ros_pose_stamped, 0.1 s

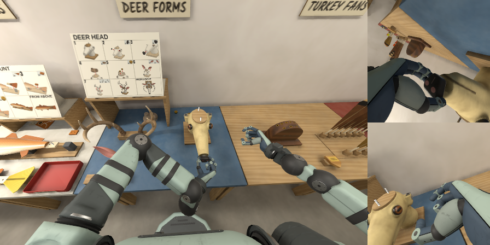R 445 -285 231, 44 83 -34, 88 -47 2, 27, tips 13 12 91, 13 66 92, 5 37 62, -8 34 55. L 377 -116 144, 100 0 0, 0 96 28, 38, tips 12 -13 104, 20 -63 105, 5 -64 105, -8 -37 47. Base. Head -3 48. Camera 129 -6 686, 67 -3 -75, -5 -100 0
right_pose: {position: {x: 0.4454, y: -0.2850, z: 0.2311}, orientation: {x: -0.699, y: -0.428, z: -0.494, w: 0.289}}
right_gripper: {position: 0.0266}
right_thumb: {thumb_x: 0.0127, thumb_y: 0.0124, thumb_z: 0.0906}
right_index: {index_x: 0.0130, index_y: 0.0663, index_z: 0.0919}
right_middle: {middle_x: 0.0050, middle_y: 0.0369, middle_z: 0.0625}
right_ring: {ring_x: -0.0083, ring_y: 0.0338, ring_z: 0.0554}
left_pose: {position: {x: 0.3768, y: -0.1162, z: 0.1437}, orientation: {x: 0.102, y: 0.701, z: 0.100, w: 0.699}}
left_gripper: {position: 0.0379}
left_thumb: {thumb_x: 0.0119, thumb_y: -0.0130, thumb_z: 0.1045}
left_index: {index_x: 0.0196, index_y: -0.0632, index_z: 0.1052}
left_middle: {middle_x: 0.0053, middle_y: -0.0637, middle_z: 0.1050}
left_ring: {ring_x: -0.0085, ring_y: -0.0366, ring_z: 0.0467}
base: {forward: 0.0000, left: 0.0000, turn_left: 0.000}
head: {pan: -0.054, tilt: 0.841}

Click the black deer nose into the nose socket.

right_pose: {position: {x: 0.4462, y: -0.2852, z: 0.2307}, orientation: {x: -0.699, y: -0.428, z: -0.494, w: 0.290}}
right_gripper: {position: 0.0269}
right_thumb: {thumb_x: 0.0126, thumb_y: 0.0122, thumb_z: 0.0906}
right_index: {index_x: 0.0130, index_y: 0.0664, index_z: 0.0919}
right_middle: {middle_x: 0.0051, middle_y: 0.0369, middle_z: 0.0618}
right_ring: {ring_x: -0.0084, ring_y: 0.0338, ring_z: 0.0555}
left_pose: {position: {x: 0.3810, y: -0.1164, z: 0.1430}, orientation: {x: 0.102, y: 0.700, z: 0.101, w: 0.699}}
left_gripper: {position: 0.0229}
left_thumb: {thumb_x: 0.0149, thumb_y: -0.0428, thumb_z: 0.0963}
left_index: {index_x: 0.0172, index_y: -0.0481, index_z: 0.1014}
left_middle: {middle_x: 0.0053, middle_y: -0.0503, middle_z: 0.1011}
left_ring: {ring_x: -0.0085, ring_y: -0.0367, ring_z: 0.0467}
base: {forward: 0.0001, left: -0.0001, turn_left: 0.000}
